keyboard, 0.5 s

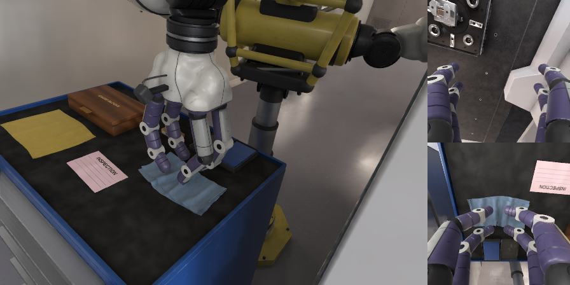R -25 363 483, 0 100 0, -79 0 61, 26, tips 29 -26 235, 29 26 234, -29 26 234, -29 -26 234. L 902 283 401, 0 100 0, -91 0 41, 202, tips 29 117 235, 29 -117 234, -29 -117 234, -29 117 234. Camera 417, 6 54 84, 99 -10 0

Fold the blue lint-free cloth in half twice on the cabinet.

R> a2 r4 w1 z4
